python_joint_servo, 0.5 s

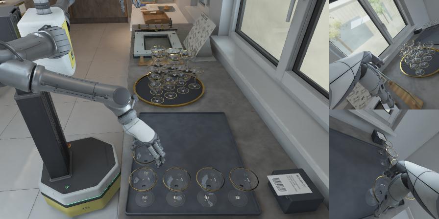R joints 98 129 -123 109 -119 46 -115, 351 -679 107, 0 1 -100, 62 -79 -1, 104, tips 9 -10 133, 25 112 135, 6 112 136, -11 113 131. L joints 11 95 19 127 110 -54 3, 517 346 385, 23 -21 -95, -71 63 -31, 104, tips 9 10 133, 25 -112 135, 6 -113 135, -11 -113 131. Torso joints 680. Base. Camera 227 -1237 704, 26 77 -58, 95 -32 0
right.servo_j([1.717, 2.255, -2.151, 1.897, -2.074, 0.804, -2.007])
right.gripper.move(0.104)
right.move_thumb(0.009, -0.010, 0.133)
right.move_index(0.025, 0.112, 0.135)
right.move_middle(0.006, 0.112, 0.136)
right.move_ring(-0.011, 0.113, 0.131)
left.servo_j([0.196, 1.666, 0.324, 2.211, 1.927, -0.947, 0.054])
left.gripper.move(0.104)
left.move_thumb(0.009, 0.010, 0.133)
left.move_index(0.025, -0.112, 0.135)
left.move_middle(0.006, -0.113, 0.135)
left.move_ring(-0.011, -0.113, 0.131)
torso.move(0.680)
base.move(0.000, 0.000, 0.000)

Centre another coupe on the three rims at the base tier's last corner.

right.servo_j([1.717, 2.253, -2.150, 1.902, -2.078, 0.808, -2.000])
right.gripper.move(0.094)
right.move_thumb(0.010, -0.002, 0.134)
right.move_index(0.025, 0.108, 0.136)
right.move_middle(0.006, 0.107, 0.136)
right.move_ring(-0.011, 0.107, 0.131)
left.move_middle(0.007, -0.113, 0.135)
